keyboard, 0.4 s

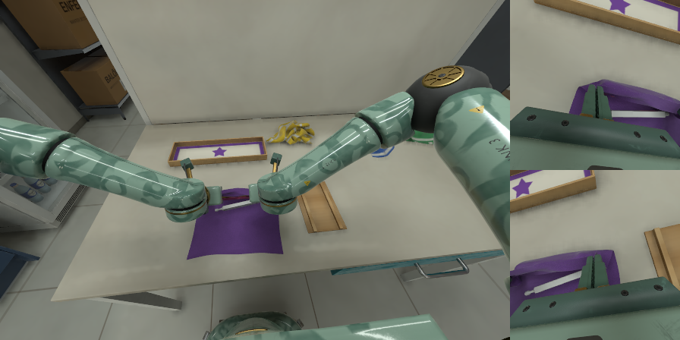R 34 466 316, -6 82 57, 99 0 10, 2. L -149 465 300, -6 82 57, 100 0 10, 2. Base. Head -6 49. Camera 1308, 0 75 66, 100 0 0

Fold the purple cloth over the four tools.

R> d5 s6 k1 z2 L> a2 f1 s7 z2
